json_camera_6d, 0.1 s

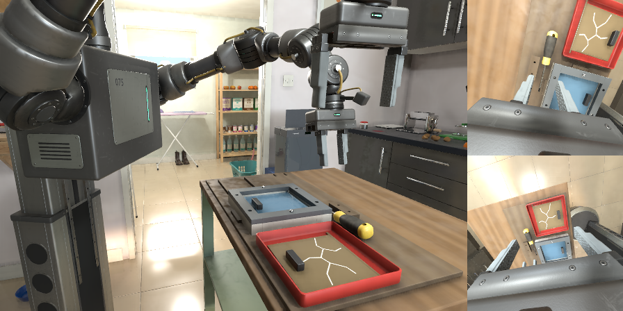R 178 -83 397, 0 97 24, -96 6 -27, 110. L 240 12 653, 7 100 1, -95 7 -31, 44. Base. Camera 1216, 0 -97 -23
{"right": {"position": [0.178, -0.083, 0.397], "rotation": [0.277, 0.228, -0.933, -0.961, 0.064, -0.270], "gripper": 0.110}, "left": {"position": [0.240, 0.012, 0.653], "rotation": [0.315, -0.010, -0.949, -0.946, 0.074, -0.315], "gripper": 0.044}, "base": [0.000, 0.000, 0.000]}

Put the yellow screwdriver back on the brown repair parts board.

{"right": {"position": [0.178, -0.083, 0.397], "rotation": [0.277, 0.229, -0.933, -0.961, 0.064, -0.270], "gripper": 0.110}, "left": {"position": [0.242, 0.012, 0.653], "rotation": [0.315, -0.013, -0.949, -0.946, 0.073, -0.315], "gripper": 0.084}, "base": [0.000, 0.000, 0.000]}
